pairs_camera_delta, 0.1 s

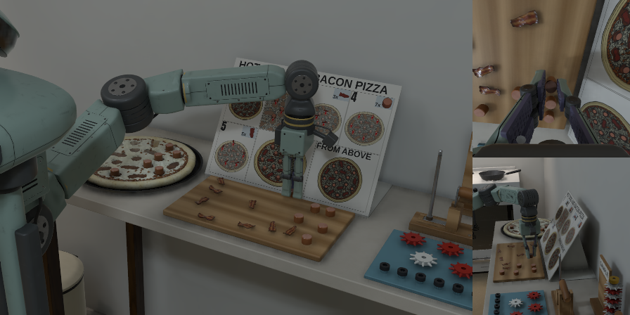R 127 65 1451, -3 91 41, 37 -37 85, 16. Camera 711, 3 -91 -41

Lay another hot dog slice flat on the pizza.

position x=-42 y=-25 z=+17 rotation rx=-0.1 ry=-0.1 rz=+0.0 grip=-2
